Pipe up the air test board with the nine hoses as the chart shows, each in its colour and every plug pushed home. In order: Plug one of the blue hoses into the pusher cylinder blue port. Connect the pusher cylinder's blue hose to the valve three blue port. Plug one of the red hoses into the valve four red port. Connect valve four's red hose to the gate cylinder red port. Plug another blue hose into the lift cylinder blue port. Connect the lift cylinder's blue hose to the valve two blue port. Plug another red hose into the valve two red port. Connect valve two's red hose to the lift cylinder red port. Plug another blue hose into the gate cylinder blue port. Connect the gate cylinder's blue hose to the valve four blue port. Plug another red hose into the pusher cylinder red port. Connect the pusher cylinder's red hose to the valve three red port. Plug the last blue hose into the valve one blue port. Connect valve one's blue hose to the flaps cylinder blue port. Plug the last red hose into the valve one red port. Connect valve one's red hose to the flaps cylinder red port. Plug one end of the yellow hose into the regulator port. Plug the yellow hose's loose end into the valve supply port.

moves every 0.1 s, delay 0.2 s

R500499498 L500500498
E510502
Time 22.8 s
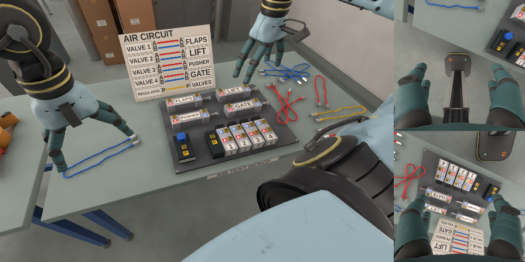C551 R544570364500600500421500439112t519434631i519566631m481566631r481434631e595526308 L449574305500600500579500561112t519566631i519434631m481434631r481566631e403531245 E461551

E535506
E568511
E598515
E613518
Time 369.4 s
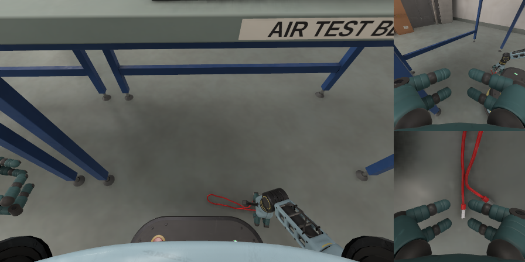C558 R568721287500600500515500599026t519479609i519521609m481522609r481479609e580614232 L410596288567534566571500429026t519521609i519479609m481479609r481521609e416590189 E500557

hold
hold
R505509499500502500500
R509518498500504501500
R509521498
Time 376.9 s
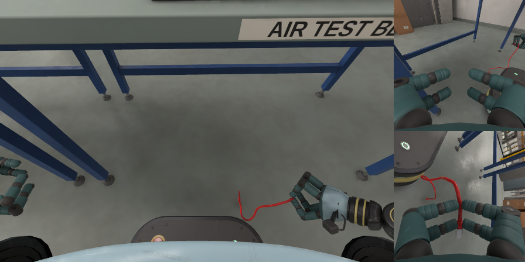C558 R568632284431556545480425563002t519492608i519510608m481511608r481490607e598577188 L410596288567534566570500429026t519521609i519479609m481479609r481521609e416590190 E500557

R526439496522493506500e465542513
R526440496522495505500e477536518
R525444496519496504500e491524517
R522451495516497503500e502512513
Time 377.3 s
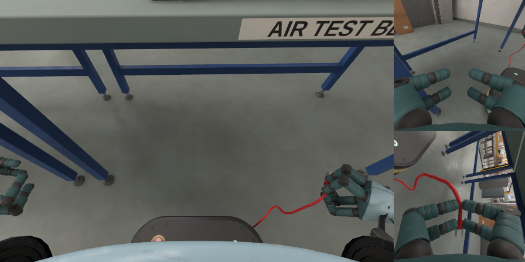C558 R577610283424539552481410540002t519492608i519511608m481511608r481490607e583589187 L410596288567534566570500429026t519521609i519479609m481479609r481521609e416590190 E500557

R515467496511498503500e505505508
R507483498
R502494500
hold
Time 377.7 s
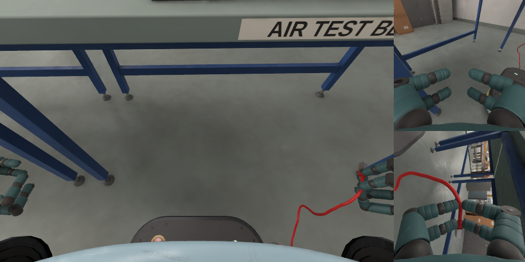C558 R583595282422528556483404524003t519492608i519511608m481511608r481490607e582595191 L410596288567534566570500429026t519521609i519479609m481479609r481521609e416590190 E500557

hold
hold
hold
R500498500 L500499501
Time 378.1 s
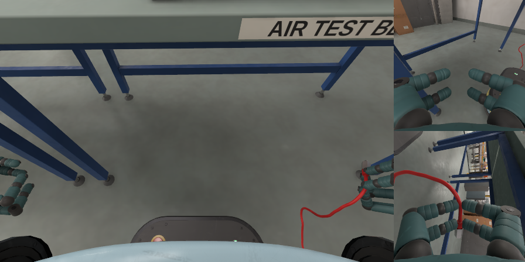C558 R584594282421526556484404522003t519492608i519511608m481511608r481490607e582595192 L410596288567534566570500429026t519521609i519479609m481479609r481521609e416590189 E500557

R500495500e500495501 L500496501e500495500
R500491500e500491501 L500491500e500490500
R500488500e500486500 L500487500e501486500
R500484500e500483500 L500484500e501483500
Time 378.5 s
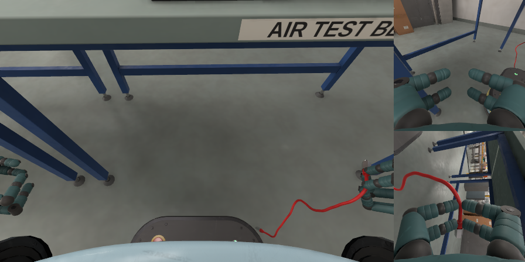C558 R584593282421526556484404522003t519492608i519511608m481511608r481490607e582596192 L410596288567534566570500429026t519521609i519479609m481479609r481521609e416590190 E500557

R500480500e501479500 L500480500e500479500
R500476500e501476500 L500476500e500476500
R500472500e502475501 L500472500e499474500
R500470500e502474501 L500470500e499474500
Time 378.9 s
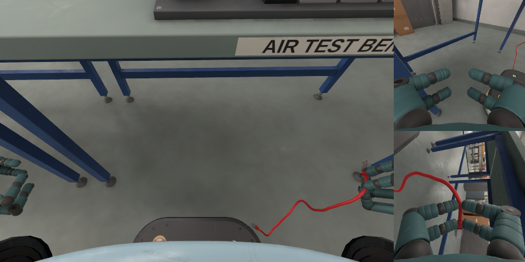C558 R584594281421526556484404522003t519492608i519511608m481511608r481490607e582596192 L410596288567534566571500429026t519521609i519479609m481479609r481521609e416591189 E500557

R500471501e502474501 L500471500e499474500
R500472501e501474501 L500472501e500474500
R500473500e501474501 L500473501e500474500
R500475500e500474500 L500475501e500474500
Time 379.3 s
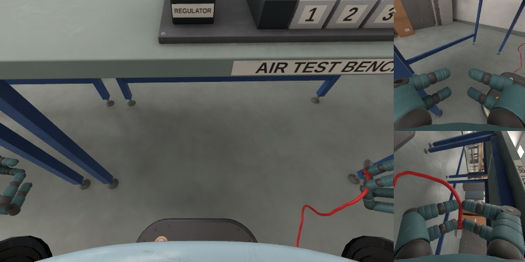C558 R584592282421526556484404522002t519492608i519511608m481511608r481490607e582596192 L410595288567534566570500429026t519521609i519479609m481479609r481521609e415591189 E500557

R500475500e500474500 L500475500e501475500
R500475500e500474500 L500475500e501474500
R500473500e501474501 L500474500e501474500
R500473500e501474501 L500473500e500474500
